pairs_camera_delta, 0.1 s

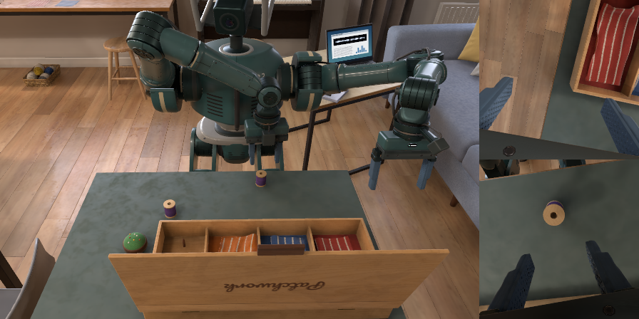R 70 -2 1012, 0 79 62, 99 -7 9, 59. L 355 54 812, 0 88 47, -100 1 -1, 100. Base. Camera 746, 0 -79 -62

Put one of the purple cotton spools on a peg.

R: position x=-3 y=+3 z=+23 rotation rx=+0.0 ry=+2.4 rz=+1.9 | L: position x=+0 y=+0 z=+0 | base forward=+0 left=+0 turn_left=+0.0
